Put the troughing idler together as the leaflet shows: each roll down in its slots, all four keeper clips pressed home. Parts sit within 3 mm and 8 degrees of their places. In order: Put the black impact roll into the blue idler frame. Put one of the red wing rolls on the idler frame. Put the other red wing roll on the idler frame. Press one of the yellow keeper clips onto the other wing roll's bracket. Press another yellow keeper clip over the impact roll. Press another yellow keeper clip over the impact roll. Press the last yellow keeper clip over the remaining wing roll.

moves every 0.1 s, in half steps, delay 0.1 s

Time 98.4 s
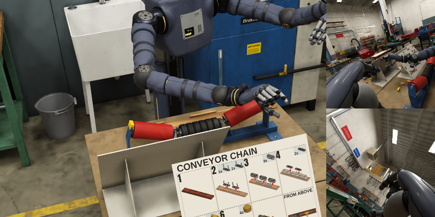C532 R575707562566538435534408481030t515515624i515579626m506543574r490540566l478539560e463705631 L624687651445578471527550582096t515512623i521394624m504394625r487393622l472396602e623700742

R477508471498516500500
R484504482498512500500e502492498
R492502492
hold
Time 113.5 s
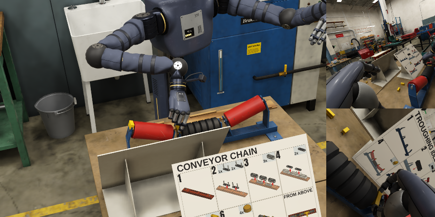C532 R491742598472596491527499404017t515525624i515569625m507545563r490542556l478542551e419684640 L624687651445578471527550582096t515512623i521394624m504394625r487393622l472396602e623700742

Rt500497500i500503500
Rt500496500i500504500
Rt500492500i500508500m500499505r500500503l500498504
Rt500493500i500506500m500499506r500499504l500499503
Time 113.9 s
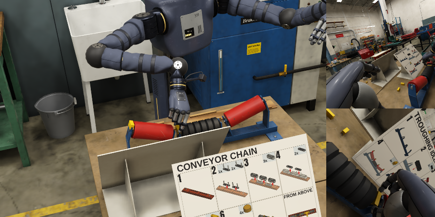C532 R491742598472596491527499404024t515520624i515574625m507545564r490542557l478541551e419684640 L624687651445578471527550582096t515512623i521394624m504394625r487393622l472396602e623700742

Rm500500506r500498507l501498505
Rm500500506r500500504l501499502
Rm500500505r500500504l500500502
Rm500499504r500500502l500500502
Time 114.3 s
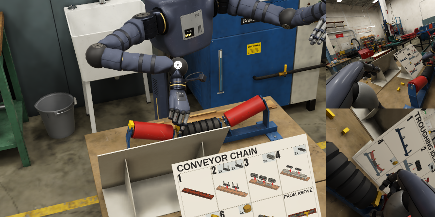C532 R491742598472596491527499404030t515516624i515578625m507544572r490541563l478540556e419684640 L624687651445578471527550582096t515512623i521394624m504394625r487393622l472396602e623700742

Rr500500502
Rr500500502l500500502
Rl500500502
R500498500r500499501
R500488500
R500474500
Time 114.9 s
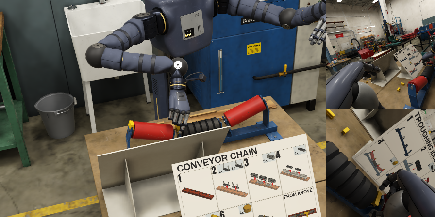C532 R491742598472596491527499404030t515516624i515578625m507543574r490541566l478540559e418684640 L624687651445578471527550582096t515512623i521394624m504394625r487393622l472396602e623700742

R500460500
R504454500
R518454494502498498500
R534460487504496496500
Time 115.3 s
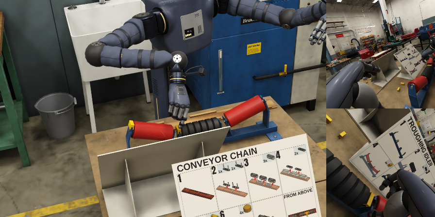C532 R492733598472596491528499404030t515516624i515578625m507543574r490540566l478540559e419682640 L624687651445578471527550582096t515512623i521394624m504394625r487393622l472396602e623700742

R554474479504494492500e538482481
R569488472504492490500
R575496472506492490500
R575498472506492490500
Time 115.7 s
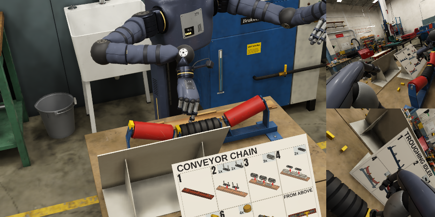C532 R505728593478597493532501405030t515516624i515578625m507543574r490540566l478540559e429679635 L624687651445578471527550582096t515512623i521394624m504394625r487393622l472396602e623700743

R573498470504492488500
R571500470504492488500
R569506470504492488500e552500487
R567512466504494488500
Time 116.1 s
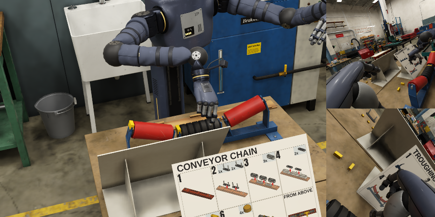C532 R522728586487599497538502408030t515516624i515578625m507543574r490540566l478540559e442680631 L624687651445578471527550582096t515512623i521394624m504394625r487393622l472396602e623700743

R563520461504498490500
R559526457502500492500
R559530453500500492500
R559532453500500490500
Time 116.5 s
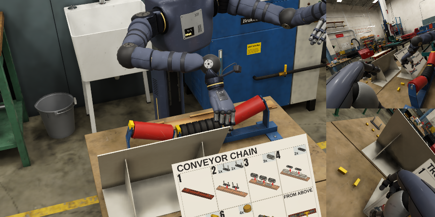C532 R536733577493600499540502408030t515516624i515578625m507543574r490540566l478540559e455683629 L624687651445578471527550582096t515512623i521394624m504394625r487393622l472396602e623700742

R553536457500500492500e562518499
R545542465500500494500
R529548477500500494500
R514552488
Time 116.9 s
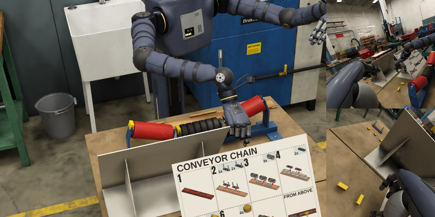C532 R548742569499600501540501408030t515516624i515578625m507543574r490540566l478540559e467688629 L625687651445578471527550582096t515512623i521394624m504394625r487393622l472396602e623700742

R504548492
R502542496
R500532498
R500522500
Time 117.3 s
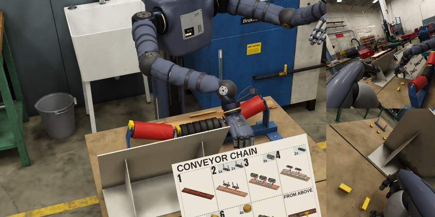C532 R549752567500600500540500408030t515516624i515578625m507543574r490540566l478540559e470693630 L624687651445578471527550582096t515512623i521394624m504394625r487393622l472396602e623700742

R500510500
hold
R498500500
hold
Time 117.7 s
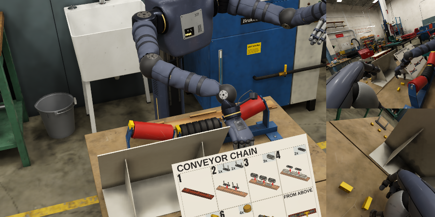C532 R549754567500600500540500408030t515516624i515578625m507543574r490540566l478540559e470694630 L624687651445578471527550582096t515512623i521394624m504394625r487393622l472396602e623700742

R500502502
R500510502
R500520502
R500530502
R500538502e506512502
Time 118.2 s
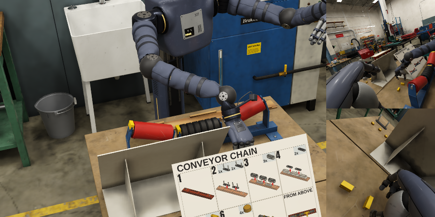C532 R549757567500600500540500408030t515516624i515578625m507543574r490540566l478540559e470696630 L624687651445578471527550582096t515512623i521394624m504394625r487393622l472396602e623700742

R500536502
R500530502
R500524500
R498516500
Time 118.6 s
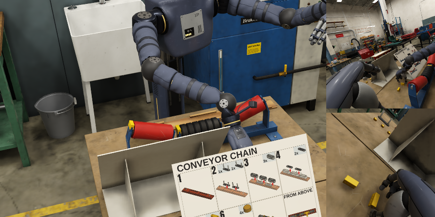C532 R549765568500600500540500408030t515516624i515578625m507543574r490540566l478540559e471699631 L624687651445578471527550582096t515512623i521394624m504394625r487393622l472396602e623700742

R498508500
hold
hold
hold
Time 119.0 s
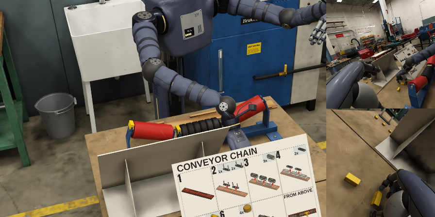C532 R549766568500600500540500408030t515516624i515578625m507543574r490540566l478540559e471699631 L624687651445578471527550582096t515512623i521394624m504394625r487393622l472396602e623700742

Rt500505500i500495500
hold
Ri500495500
Rt500504500i500495500
hold
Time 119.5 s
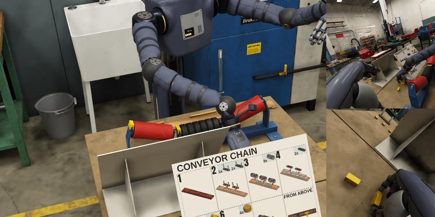C532 R549766568500600500540500408022t515521624i515572625m507543574r490540566l478540559e471699631 L624687651445578471527550582096t515512623i521394624m504394625r487393622l472396602e623700742

Rt500504500i500495500
Rt500504500i500495500
Rt500504500i500495500
Rt500502499i500497499
Rt501509498i501491497m500500498r500500498l501500499
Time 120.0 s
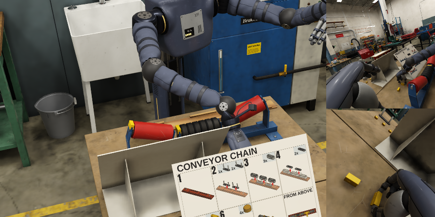C532 R549766568500600500540500408017t515524625i515568626m507543574r490540566l478540559e471699631 L624687651445578471527550582096t515512623i521394624m504394625r487393622l472396602e623700742

Rt501515496i502485495m500500497r500500497l501500497
Rt501517496i502485496m500500497
Rt501517496i502485496m500500497r500500497l501500498
Rm500500497r500500497l500500498
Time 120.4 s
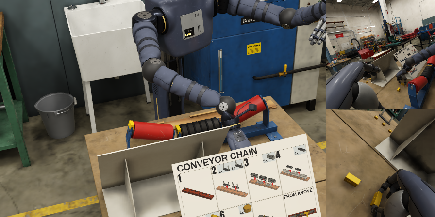C532 R549766568500600500540500408015t515525624i515566625m507543571r490540563l479540556e471699631 L624687651445578471527550582096t515512623i521394624m504394625r487393622l472396602e623700742

Rm500500497l500500498
Rm500500497r500500497l500500498
hold
R500492500m500500497r500501497l500501498
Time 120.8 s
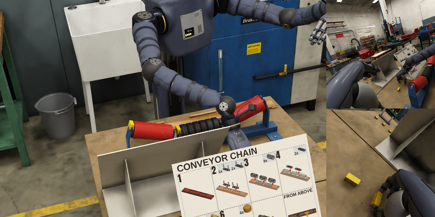C532 R549766568500600500540500408015t515525624i515567625m507543567r490540559l479540554e471699631 L624687651445578471527550582096t515512623i521394624m504394625r487393622l472396602e623700742

R500482500
R500470500
R500458500m500501498r500501499l500501498
R500444500
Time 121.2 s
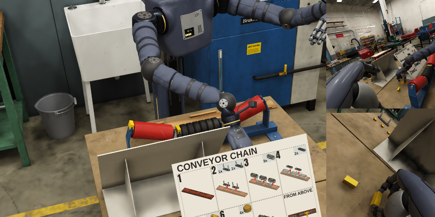C532 R549760567500600500540500408015t515525624i515567625m507544564r490541557l478541552e470696630 L624687651445578471527550582096t515512623i521394624m504394625r487393622l472396602e623700742

R500434502e490464496
R496430508m500501499r500501499
R486434518500502500500
R481440532502504500500
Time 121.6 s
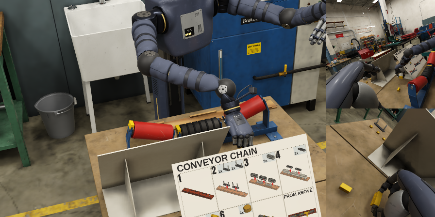C532 R548745569500600499540500408016t515525624i515567625m507545563r490542556l478542551e466689629 L625687651445578471527550582096t515512623i521394624m504394625r487393622l472396602e623700742

R479444543502506500500
R477446551500506500500
R477448553500506500500e460470501
R477452553502506500500
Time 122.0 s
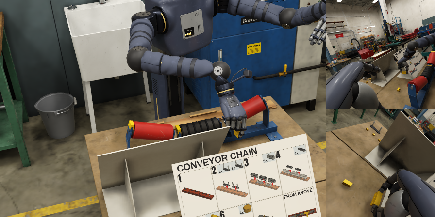C532 R543733580501600499535499406016t515525624i515567625m507545562r490542556l478542551e456683629 L624687651445578471527550582096t515512623i521394624m504394625r487393622l472396602e623700742

R475460555502506502500
R473472559502506502500
R471488563502506500500
R470500567500506500500e466494505
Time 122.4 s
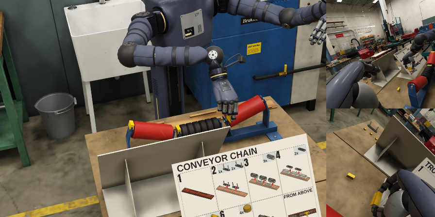C532 R537727593500600500531500405016t515525624i515567625m507545562r490542556l478542551e448680630 L624687651445578471527550582096t515512623i521394624m504394625r487393622l472396602e623700742

R472506571
R478514565502504502500
R485522550
R491526532502502500500
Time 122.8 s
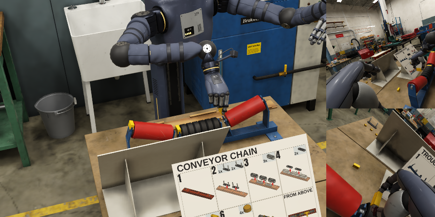C532 R532730606500600500528500404016t515525624i515567625m507545562r490542556l478542551e443681631 L624687651445578471527550582096t515512623i521394624m504394625r487393622l472396602e623700743

R496532518
R498530510
R500522504
R500514502
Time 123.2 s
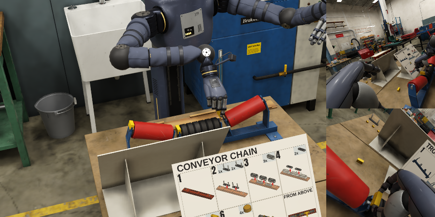C532 R531736609500600500527500404016t515525624i515567625m507545562r490542556l478542551e443683631 L624687651445578471527550582096t515512623i521394624m504394625r487393622l472396602e623700743

R500506500
hold
hold
R498504498
R498506496
